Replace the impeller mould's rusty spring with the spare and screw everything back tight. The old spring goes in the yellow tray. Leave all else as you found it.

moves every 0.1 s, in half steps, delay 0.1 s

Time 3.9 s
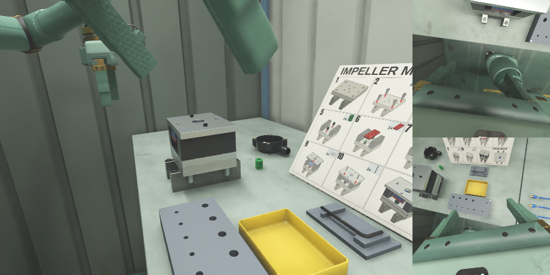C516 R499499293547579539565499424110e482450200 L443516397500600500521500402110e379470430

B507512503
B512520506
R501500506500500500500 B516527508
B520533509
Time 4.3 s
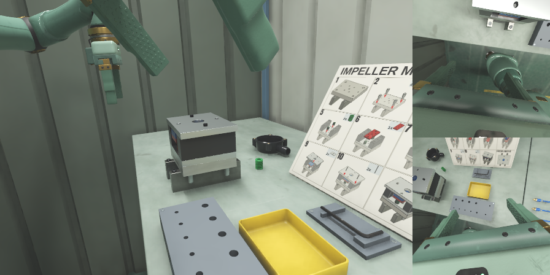C516 R501499302547579540566500424110e485450207 L444516405500600500523500403110e380470435

B524538510
B526541511
B526543512
B526544512
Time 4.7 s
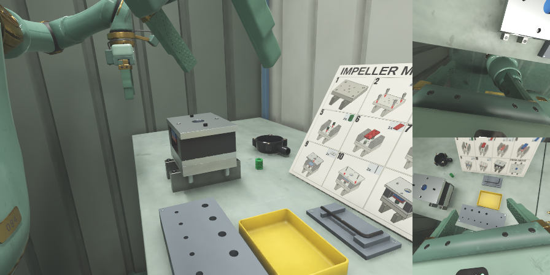C516 R507499324545579542568500427110e494450227 L447516425500600500526500403110e381470452

B525542512
B524539511
B521534510
B517528508
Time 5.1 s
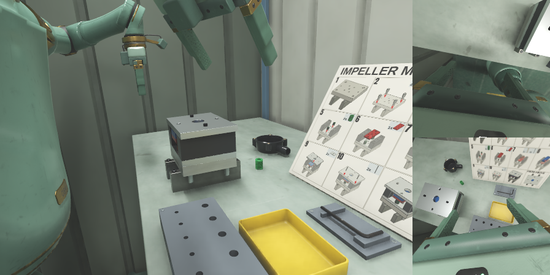C516 R512499349544579543570500429110e503450251 L449516447500600500529500404110e382470472

B513521506
B508513503
L499498496
hold
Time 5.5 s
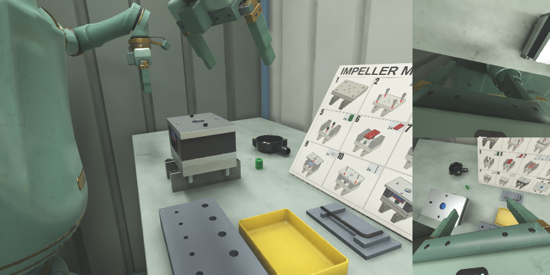C516 R514499359543579544571500430110e507450264 L449516457500600500530500405110e382470483

hold
hold
hold
hold
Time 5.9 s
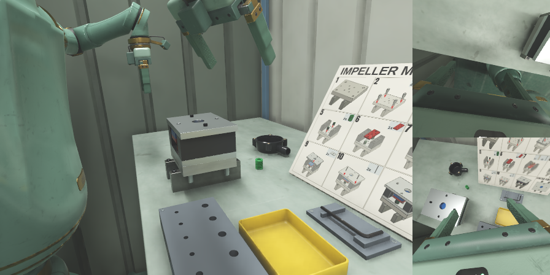C516 R514499359543579544571500430110e507450264 L449516457500600500530500405110e383470483

hold
R503504499499504502496
R507508498501508503493
R508510496501512504500
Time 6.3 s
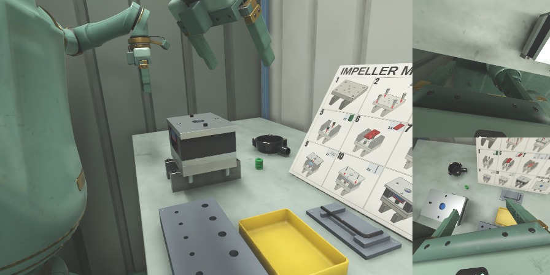C516 R515500359543579543570500429103e507450265 L449516456500600500530500405110e383470483

R508512494500514506496
R510514495502516507500
R512516495503518505496
R514518494502518507500
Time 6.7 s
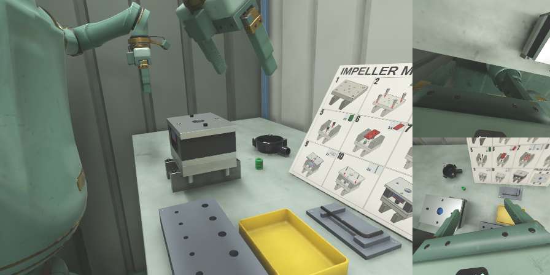C516 R517503358544581539561504421095e508452265 L449516456500600500530500405110e383470483

R514518494502520507497
R514518494502522507500
R514520496501522509496
R516522495501524509500
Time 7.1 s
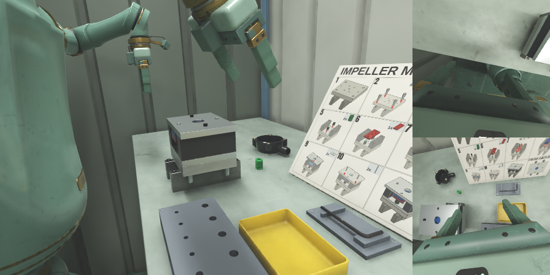C516 R521507357546583533548509413088e509453267 L449516456500600500530500405110e383470483

R519522493503524509497
R519522493503526509500
R518524491503526509496
R517524493503528511500
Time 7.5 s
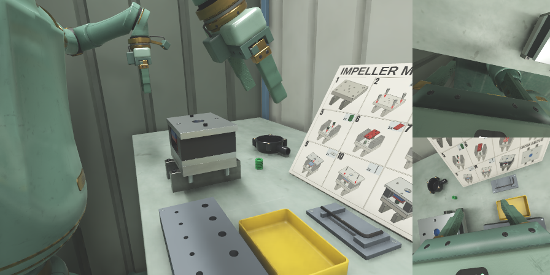C516 R525512355545585526529513405081e511456270 L449516456500600500530500405110e383470483

R520524492503528511496
R520526492503528511500
R518528489503530511497
R518528491503530511500
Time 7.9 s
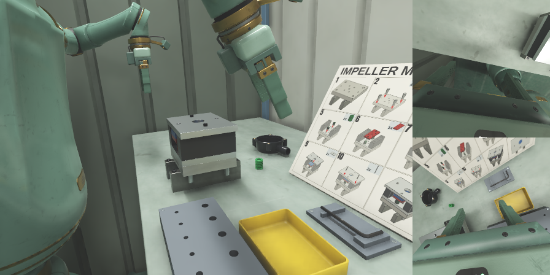C516 R529518353542589518507517402074e512460271 L449516456500600500530500405110e383470483

R519528493503530511496
R519528493503530511500
R520528492503530511496
R520528492503530511500
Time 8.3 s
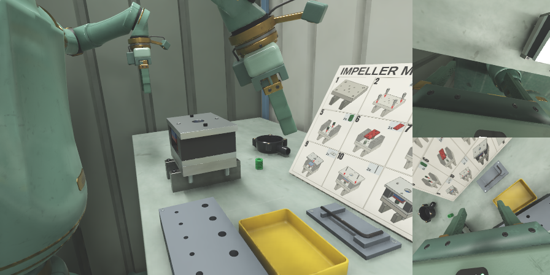C516 R533525352537592511482518403066e513464274 L449516456500600500530500405110e383470483

R517528493503530511497
R519526493503530511500
R520526492503530511496
R520526492503530511500
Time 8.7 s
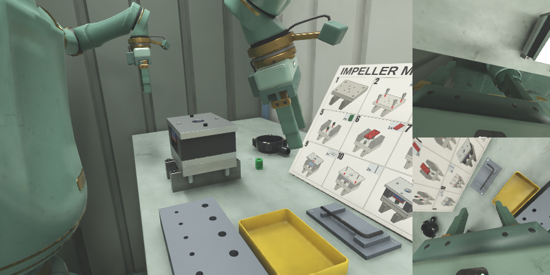C516 R538531350530595505459518411059e514468276 L449516456500600500530500405110e383470483

R518526491503530511496
R517526493503530509500
R516526495503528509497
R516524495503528509500
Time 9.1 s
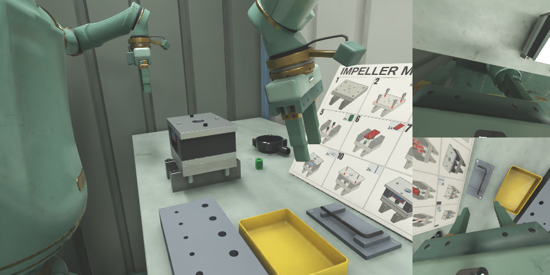C516 R542537349522597501438515423052e515472278 L449516456500600500530500405110e383470483

R517522493503526511496
R517522493503526509500
R514520494501526509496
R512520495501524509500
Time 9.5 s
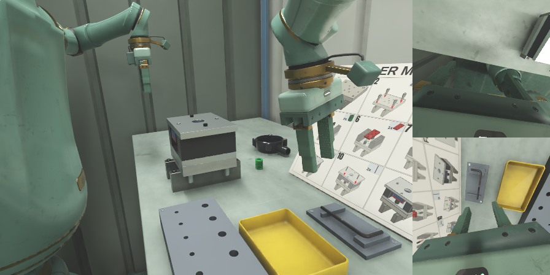C516 R546542347514599499422511438044e515477279 L449516456500600500530500405110e383470483

R512522495501522509497
R513520494502522507500
R513518494502520507496
R512516495502518507500
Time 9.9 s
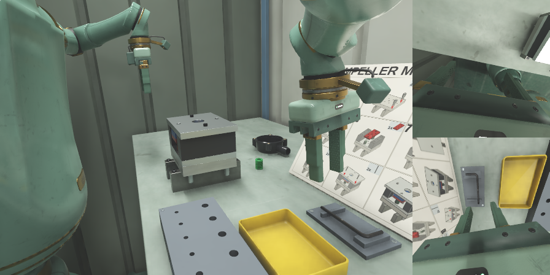C516 R549547346507600498412506452037e515480282 L449516456500600500530500405110e383470483

R511516497502518507497
R509514499503516505500
R507510498503514505496
R505510497501512504500
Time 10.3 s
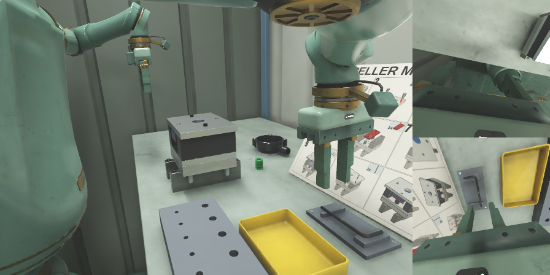C516 R551550346502600499407502464030e515483283 L449516456500600500530500405110e383470483

R505510497501510503500
hold
hold
R500498500500500500500
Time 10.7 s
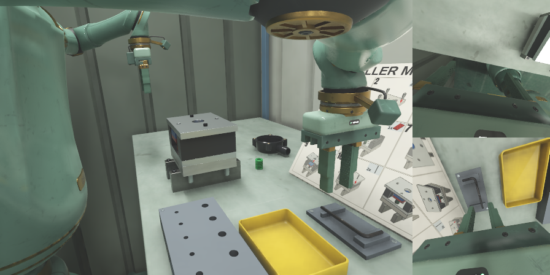C516 R552552345500600500405500470030e515484284 L449516456500600500530500405110e383470483

hold
hold
hold
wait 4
R500506500500500500503
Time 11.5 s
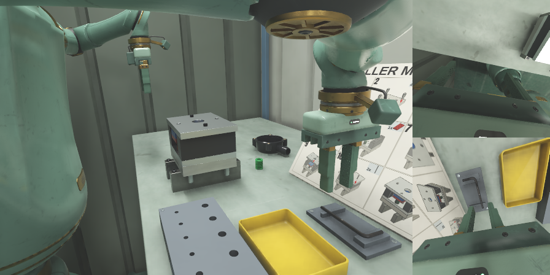C516 R552552345500600500405500470030e515484284 L449516456500600500530500405110e383470483

R500516500500500500495
R499524502
R499528502
R500532500
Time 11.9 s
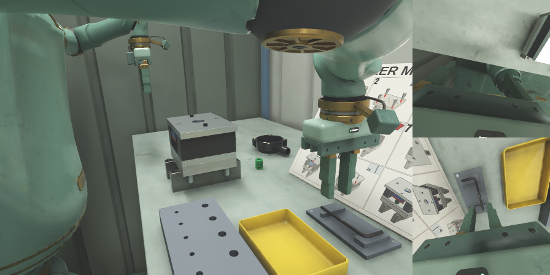C516 R552557346500600499405500470025e515487285 L449516456500600500530500405110e383470483

R500534500500500500495
R499534502
R499530502
R500526500
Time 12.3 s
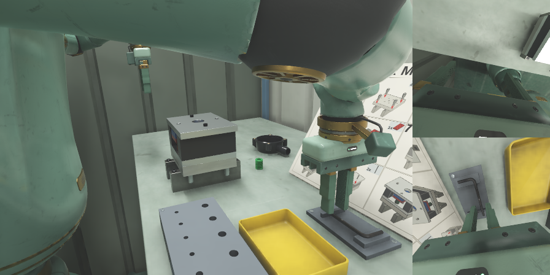C516 R552563346500600499405499470020e515490287 L449516456500600500530500405110e383470483

R500520500
R500510500
R499502502501500498503
hold
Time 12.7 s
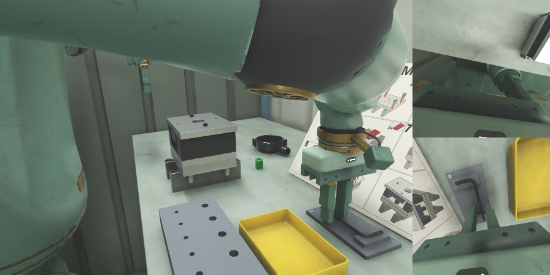C516 R552567346500600499405500470020e514493288 L449516456500600500530500405110e383470483

R498500499500500500496
hold
hold
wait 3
R500498500500500500482
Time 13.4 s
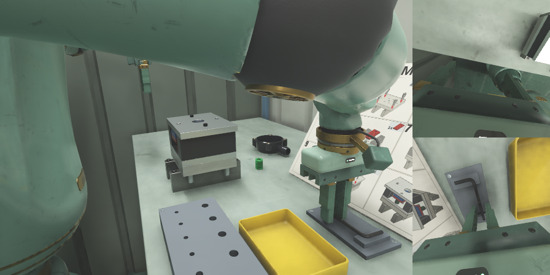C516 R552567346500600500405500470018e514493288 L449516456500600500530500405110e383470483

hold
hold
hold
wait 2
R499488497
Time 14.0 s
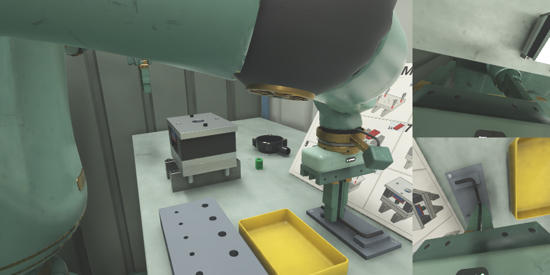C516 R552567346500600500405500470004e514493288 L449516456500600500530500405110e383470483

R499478497
R501468498
R500462500
R500460500
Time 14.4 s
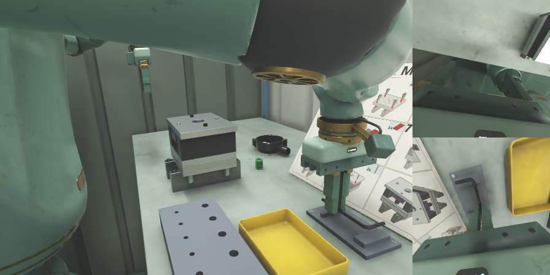C516 R553562346500600500405500470004e515490287 L449516456500600500530500405110e383470483

R498462499
R496468499
R499474497
R499484497
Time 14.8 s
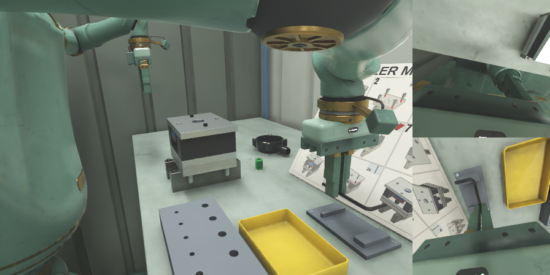C516 R552554346500600500405500470004e515485285 L449516456500600500530500405110e383470483

hold
hold
hold
R497496503501504503500e500508500 L504498493498500499496
R491490508503510505500 L509496486496500499491
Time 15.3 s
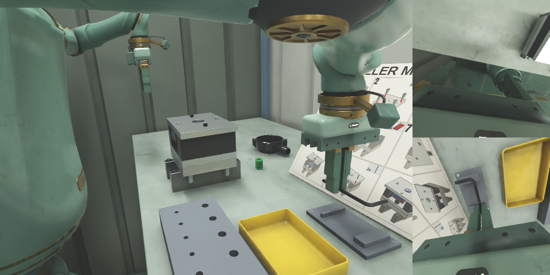C516 R552553346500600500405500470004e515485285 L449516456500600500530500405110e383470483

R489486509503512505500 L512496481494500498500
R487482508504512508500 L514496477494500498496
R484482510504516508500 L515494473494500498500
R484482510505518510500 L517494472492500498496
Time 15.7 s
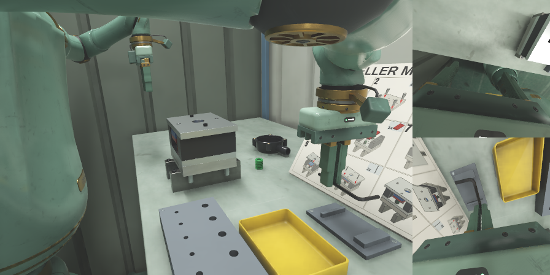C516 R550551348496600502403496477004e515485285 L452515453501600496531496405097e388478484

R484480512505518510500 L520494469492500498500
R481476513505520510500 L522494465492500498496
R479474514505522512500 L523492461490500497500
R479472514506522513500 L522492459489500496495
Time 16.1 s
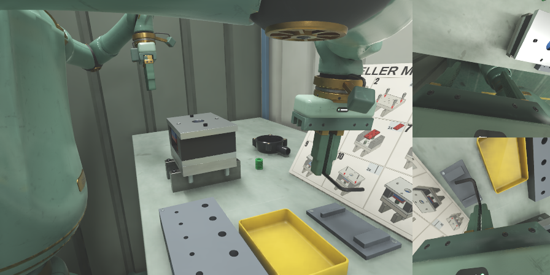C516 R546546350489599507401490492004e515485284 L456514446503600491530490405089e396485485

R476472515506524513500 L524492457489500496500
R476472517506524513500 L526494458489500496496
R476472517508526513500 L527494456489500496500
R474470517508526515500 L525492454487500496496
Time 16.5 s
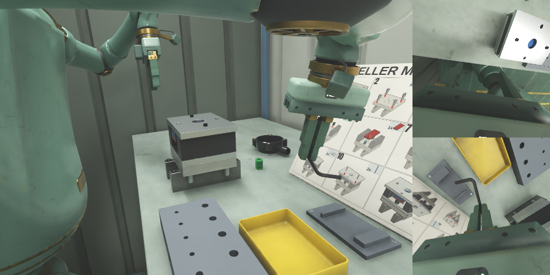C516 R542540354482597514402481509004e515485283 L462513437505598483530482406080e406489484

R476468517508526515500 L528490452487500494500
R475466519508528515500 L530490453487500494495
R475466519508528515500 L532490453487500496500e550522482
R473466519508528515500 L532488452487500496496
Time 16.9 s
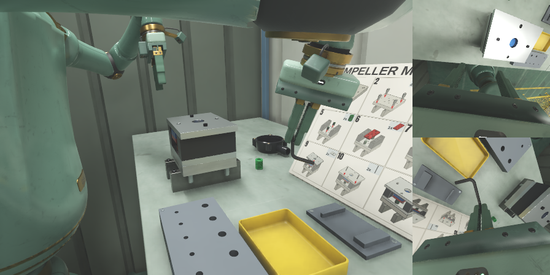C516 R536533358475594524409469527004e515486281 L468511427508596474529472409071e415493482

R476468517508528515500 L531488449487500496500
R475468519508528515500 L530490447487500496496
R477466520508528515500 L530490447487500494500e548524475
R477466520508526515500 L529488448487500494495
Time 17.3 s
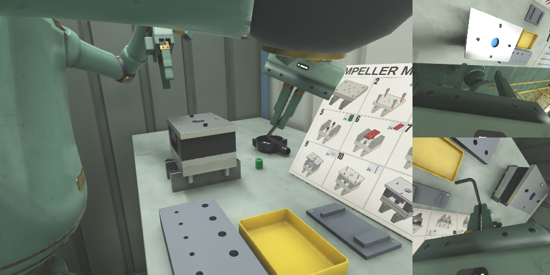C516 R531526362471589535421457544004e514487279 L475509415511593464529463412063e427497478

R477466518508526513500 L529488448487500496500
R477468518508526513500 L531490449487500496496e544524468
R478468516508526513500 L530490451487500494500
R478470516506526514500e495522496 L527490454487500494496
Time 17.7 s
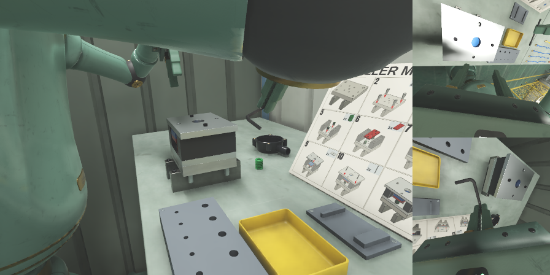C516 R526519366471584546436447556004e513490277 L482506404514589456527454416054e437502471

R480472517506524513500 L525490454487500496500
R482474515506522513500 L527490456487498496495e532522464
R483472513506522513500 L527488456489498496500
R481474513507520511500 L526490458489500494496
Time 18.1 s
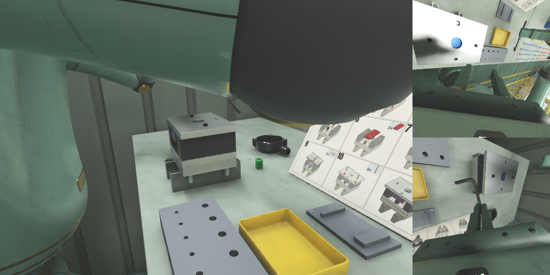C516 R522513370472578556453438563004e512494276 L489504394516583447526445421045e445506464

R481476513505518510500 L525492460489500494500
R486478512505518510500 L525492462489500496496e524522464
R488480511506516508500 L522492463490500497500
R489482509504514508500 L520492464491500495495
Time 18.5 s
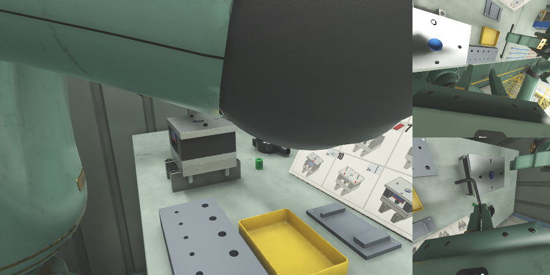C516 R518508373475574563468433567004e511496275 L495503385519578441524438425037e451510457

R489486509503512505500 L519492466491500495500
R491488508503510505500 L518492470492500498496e516514469
R495492503 L515494473492500498500
L514494477492498498496
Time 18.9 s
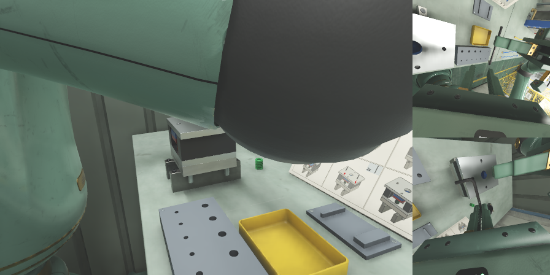C516 R516505375478571567478430568004e511498276 L499501378520574436523433429028e455512450

L511494480
L509496484496500499500
L505498491
L501498496
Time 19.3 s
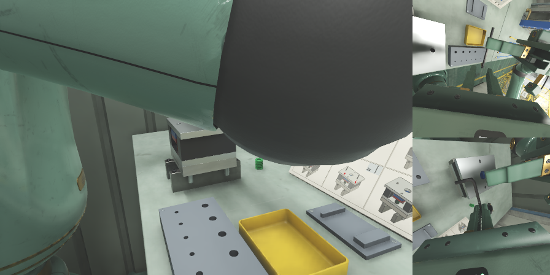C516 R516504375478571567479429567004e511498276 L502500373521571433522430432024e457514446

hold
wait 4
L497498501
hold
hold
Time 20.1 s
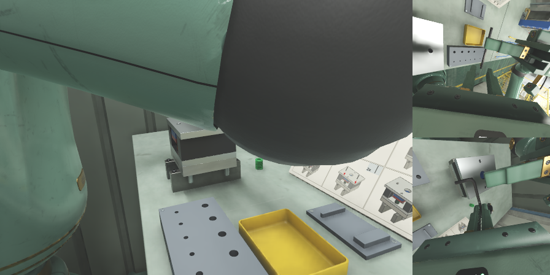C516 R516504375478571567479429567004e511498276 L502500373521571433522430433024e457514446

hold
L499504496501500498503
L501508492501500498497
L502512488
L502514486500500500493e500516481
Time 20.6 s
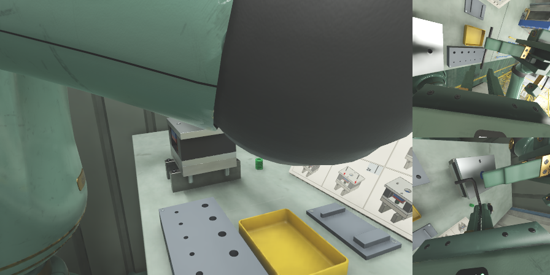C516 R516504375478571567479429567004e511498276 L502501372522571433521429432021e457515444

L505516485
L505516485
L505516485
L503514484500500500497
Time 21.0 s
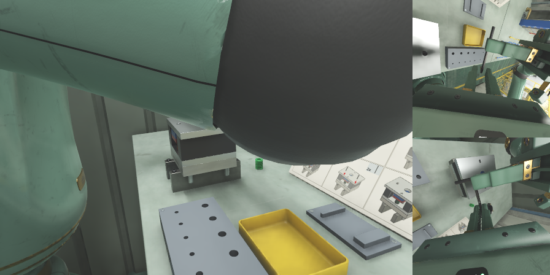C516 R516504375478571567479429567004e511498276 L503504369522571433522430432019e457518441

L502510486
L501508490
hold
hold
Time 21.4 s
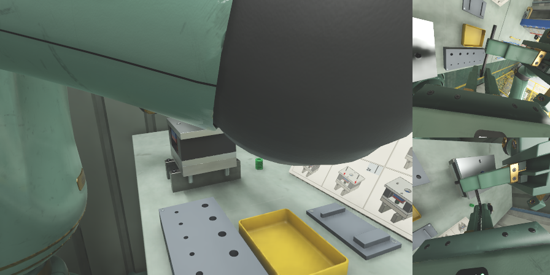C516 R516504375478571567479429567004e511498276 L504507366522571433522430432016e457520439

L500500500
hold
L498498499500500500484
L498498499
hold
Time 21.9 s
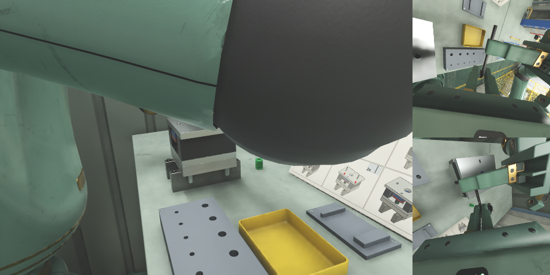C516 R516504375478571567479429567004e511498276 L504507366522571433522430432005e457520439

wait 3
R497500501500500500517
hold
hold
R500498500
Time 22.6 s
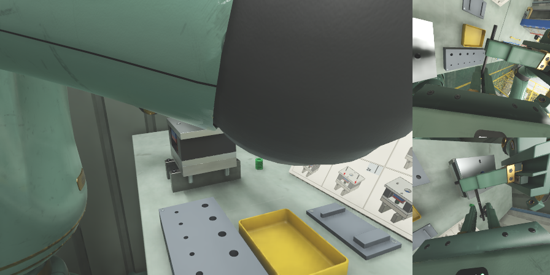C516 R516504375478571567479429567021e511498276 L504507366522571433522430432005e457520439

hold
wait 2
R501492492
R503484484
R506480481
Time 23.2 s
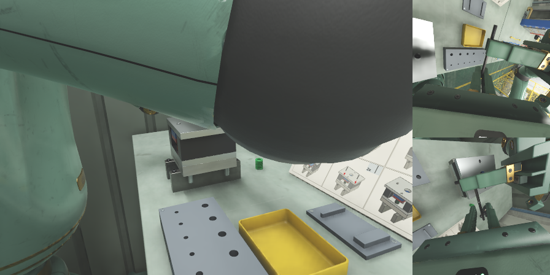C516 R517503374478571567479429567021e511497274 L504507366522571433522430432005e457520439

R505482483
R504482482 L497498501
R504482482 L497498503
R500486485499504502500 L496498505500502500500
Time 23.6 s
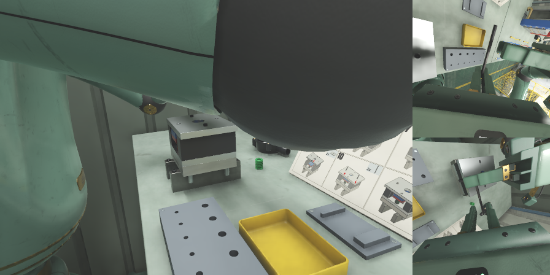C516 R518500370478571567479429567021e511495273 L504507366522571433522430432005e457520439

R499494491498506506500 L498498508501506498500
R498498493497510510500 L497498510503510497500
R497498491496512511500 L494498511505512497500e501496504
R496496486496512513500 L494498513506512496500
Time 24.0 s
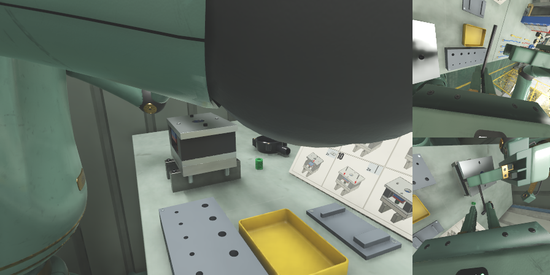C516 R518498368478571567485429569021e511494271 L504507368520571433518430431005e457519440

R496496486496514513500 L494498513506514496500
R495498488495516515500 L494498513506516496500
R496498486495518517500 L494500513506518494500
R497496484494520519500 L492500512506520494500
